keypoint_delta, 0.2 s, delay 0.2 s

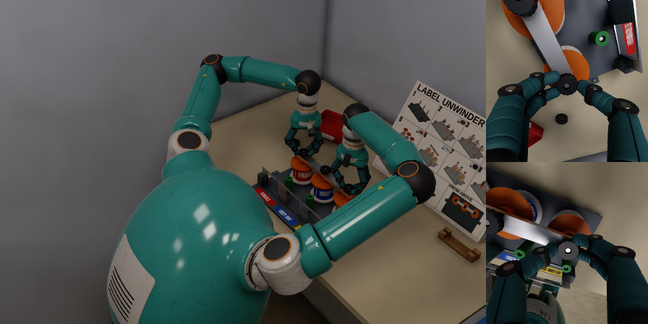R 271 1131 1297, 0 100 1, 85 1 -52, 19, tips 0 -19 144, 12 15 145, -12 19 146. L 158 1130 1460, -1 100 0, -99 -1 -11, 20, tips 0 21 145, 12 -17 146, -12 -16 146. Base. Camera 2104, -1 63 78, 100 2 0

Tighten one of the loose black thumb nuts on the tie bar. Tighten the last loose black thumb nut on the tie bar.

R500499497505500496494500503t500499500i500501500m500501500 L501499499505500501496500499t500501500i500499500m500499500 B500500500
